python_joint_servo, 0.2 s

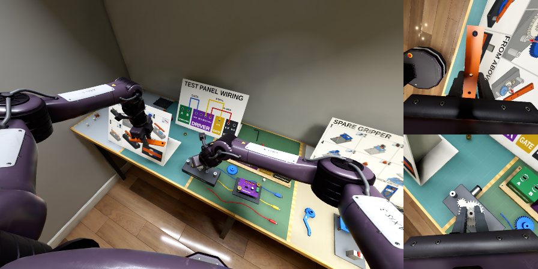R joints 67 8 -97 74 -43 -32 -73, 543 110 126, 42 28 -86, 56 -83 0, 14. L joints 88 47 -108 67 -71 6 20, 560 375 183, 0 0 -100, 100 0 0, 25. Torso joints 870. Base. Camera 135 20 779, 65 14 -75, 20 -98 0
right.servo_j([1.165, 0.141, -1.687, 1.298, -0.748, -0.561, -1.276])
right.gripper.move(0.014)
left.servo_j([1.539, 0.824, -1.889, 1.162, -1.242, 0.113, 0.357])
left.gripper.move(0.025)
torso.move(0.870)
base.move(0.000, 0.000, 0.000)

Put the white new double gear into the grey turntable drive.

right.servo_j([1.152, 0.122, -1.715, 1.261, -0.693, -0.547, -1.320])
right.gripper.move(0.000)
left.servo_j([1.540, 0.824, -1.889, 1.164, -1.242, 0.112, 0.358])
left.gripper.move(0.000)
